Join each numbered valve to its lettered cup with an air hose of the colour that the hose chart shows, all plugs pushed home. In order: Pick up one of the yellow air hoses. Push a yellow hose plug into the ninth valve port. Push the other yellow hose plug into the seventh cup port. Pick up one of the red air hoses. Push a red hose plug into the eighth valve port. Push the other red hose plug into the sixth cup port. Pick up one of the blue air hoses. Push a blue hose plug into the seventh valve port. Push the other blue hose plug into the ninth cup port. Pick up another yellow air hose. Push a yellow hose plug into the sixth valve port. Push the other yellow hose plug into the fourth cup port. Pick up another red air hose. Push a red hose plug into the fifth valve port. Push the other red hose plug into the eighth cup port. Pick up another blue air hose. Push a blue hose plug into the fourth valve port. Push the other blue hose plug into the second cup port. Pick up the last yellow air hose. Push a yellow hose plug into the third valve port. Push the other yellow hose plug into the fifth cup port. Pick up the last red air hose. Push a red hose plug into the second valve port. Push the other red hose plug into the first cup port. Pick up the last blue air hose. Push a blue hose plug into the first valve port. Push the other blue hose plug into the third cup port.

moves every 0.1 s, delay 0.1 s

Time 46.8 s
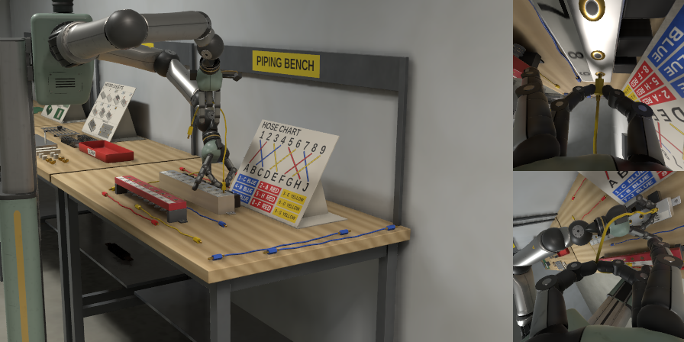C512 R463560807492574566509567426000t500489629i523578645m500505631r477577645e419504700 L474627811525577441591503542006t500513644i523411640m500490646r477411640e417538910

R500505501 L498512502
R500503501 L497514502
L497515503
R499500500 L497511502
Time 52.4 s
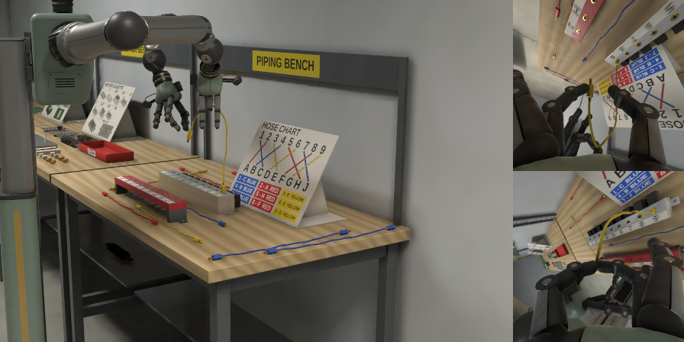C512 R463563806492574566509567426000t500489629i523578645m500505631r477577645e419505700 L441580812538587469542514590028t500524645i523397629m500478647r477397629e420504906

L500493498500498500500e499488492
L499497500500499500500
hold
hold
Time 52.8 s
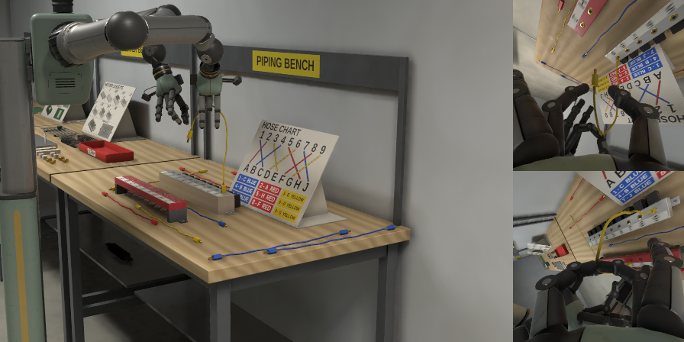C512 R463563807492574566509567426000t500489629i523578645m500505631r477577645e419505700 L442576810539588471537514592028t500524645i523397629m500478647r477397629e420497902

hold
hold
hold
hold
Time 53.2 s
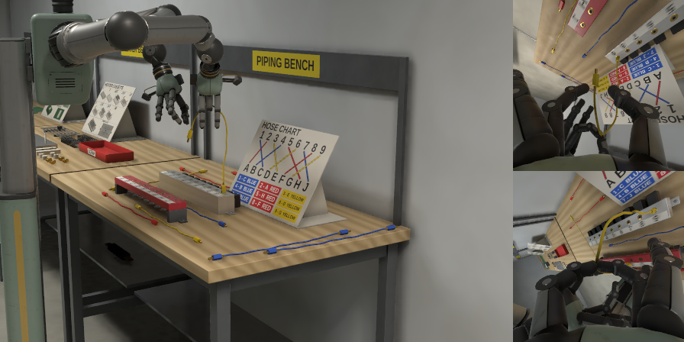C512 R463563806492574566509567426000t500489629i523578645m500505631r477577645e419505700 L442575810539588471537514592028t500524645i523397629m500478647r477397629e420497901

hold
L502502499499504500500
L505506497498508500500
L508509496497511500500
